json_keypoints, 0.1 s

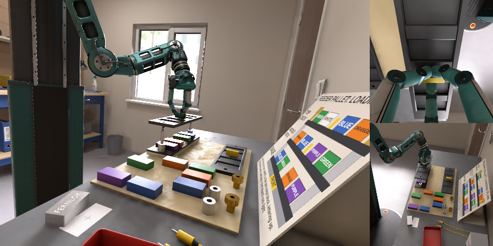R 279 346 142, -2 3 -100, -99 11 2, 5, tips 0 -7 151, 6 3 151, -17 10 152. Base. Camera 799 -158 235, -69 71 -17, 70 71 10
{"arm": {"points": [280.7, 343.0, 261.5, 291.0, 344.9, 141.3, 266.1, 347.7, 141.8], "thumb": [0.0, -6.5, 150.5], "index": [5.6, 3.2, 151.5], "middle": [-16.9, 9.8, 152.4]}, "base": [0.0, 0.0, 0.000]}

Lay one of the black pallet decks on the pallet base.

{"arm": {"points": [279.8, 342.5, 257.4, 293.4, 344.3, 137.1, 261.9, 347.8, 137.8], "thumb": [0.0, 9.6, 140.3], "index": [-17.7, -10.1, 133.2], "middle": [9.4, -5.6, 135.0]}, "base": [-0.1, 0.0, 0.000]}
